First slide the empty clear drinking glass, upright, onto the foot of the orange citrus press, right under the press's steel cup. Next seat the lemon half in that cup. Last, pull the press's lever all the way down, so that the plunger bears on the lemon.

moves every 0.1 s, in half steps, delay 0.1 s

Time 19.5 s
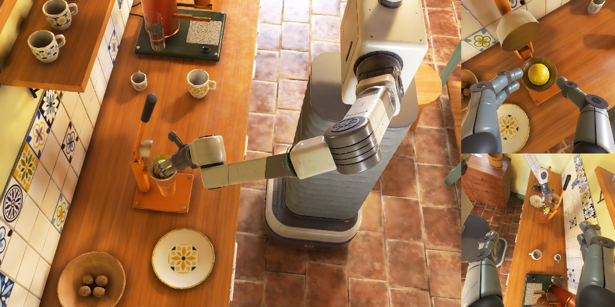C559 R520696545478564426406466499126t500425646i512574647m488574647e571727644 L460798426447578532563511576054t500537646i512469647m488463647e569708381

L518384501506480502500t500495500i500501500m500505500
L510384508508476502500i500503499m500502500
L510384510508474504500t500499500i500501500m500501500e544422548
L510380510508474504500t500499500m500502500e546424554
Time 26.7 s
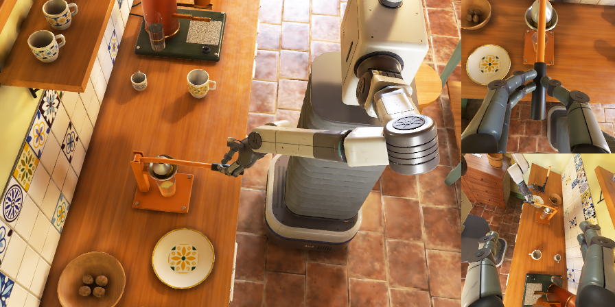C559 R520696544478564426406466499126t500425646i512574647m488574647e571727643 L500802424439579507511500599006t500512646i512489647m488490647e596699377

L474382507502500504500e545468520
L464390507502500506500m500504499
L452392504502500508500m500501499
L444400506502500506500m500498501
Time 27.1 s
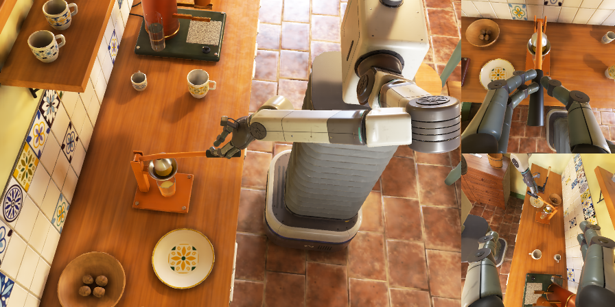C559 R520696545478563426406466499126t500425646i512574647m488574647e571727643 L494778426437577507511501599003t500512646i512489647m488494645e604690383

L434404507502500506500m500496501
L428412509502500508500m500495501
L420418511502500508500m500496501e449492512
L415426513500500508500
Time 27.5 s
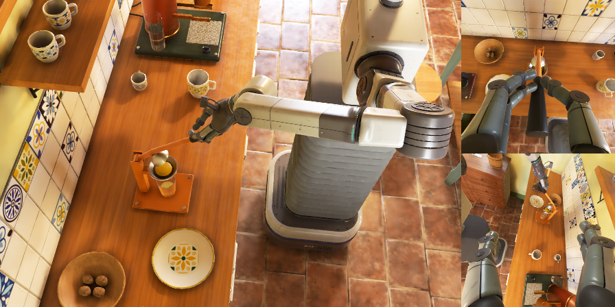C559 R520696545478564426406466499126t500425646i512574647m488574647e571727643 L481761427434575507511500599005t500512646i512489647m488491646e600693381

L409432514500500508500
L403442514502500508500
L401454512502500508500
L408464510500500508500t500505500i500495500m500495500
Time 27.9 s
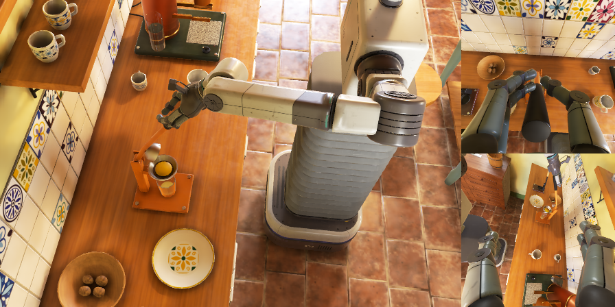C559 R520696545478564426406466499126t500425646i512574647m488574647e571727643 L458746430430571508511500599006t500512646i512489647m488489647e586690386

L428476509500500508500t500507500i500492500m500492500
L454484506m500491500
L482490503i500496500
Lm500498500
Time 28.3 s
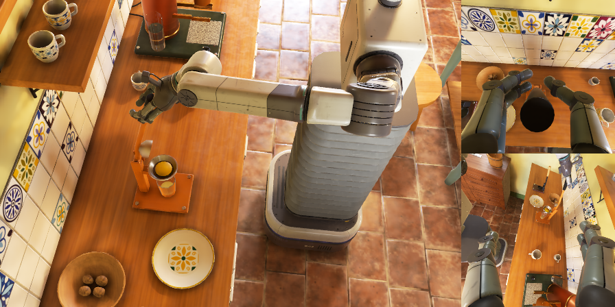C559 R520696545478564426406466499126t500425646i512574647m488574647e571727643 L445742431428569508511500599018t500518646i512483646m488482647e574690392

L506496500m500501500
Lm500502500
hold
L502498500t500502500i500498500m500499500
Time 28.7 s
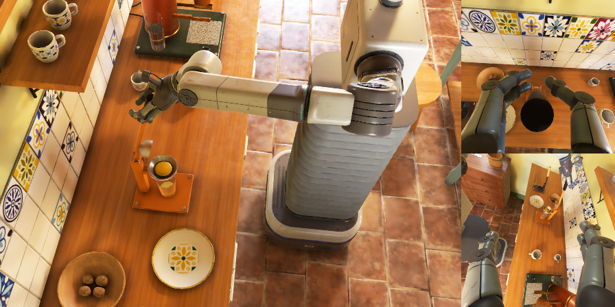C559 R520696545477564426406466499126t500425646i512574647m488574647e571727644 L444742431427568508511500599021t500519646i512482647m488481647e574690392

L512488500t500508500i500492500m500493500
L526476499t500513500i500487500m500487500
L540468498t500516500i500483500m500484500
L550464494t500518500i500482500m500482500
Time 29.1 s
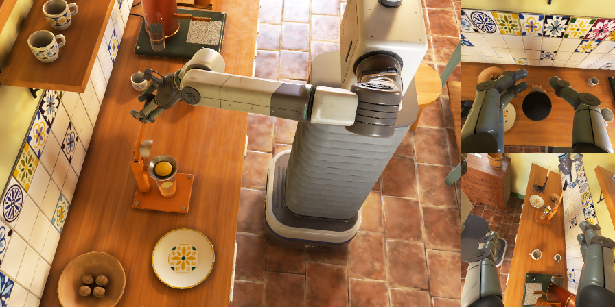C559 R520696545478564426406466499126t500425646i512574647m488574647e571727643 L447739431427568508511500599039t500529646i512473647m488473647e576689391

L568456493
L582446491
L574454493
L558466496
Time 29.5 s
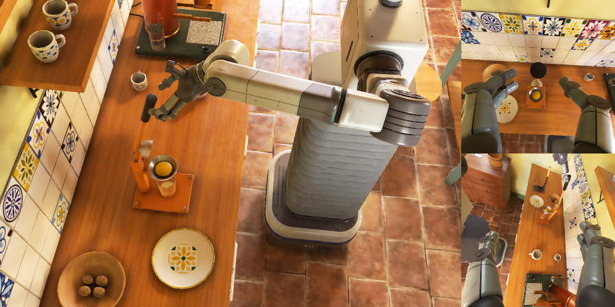C559 R520696545478564426406466499126t500425646i512574647m488574647e571727643 L461730429427568508511500599068t500544646i512458647m488458647e588689386

L534480499
hold
hold
hold
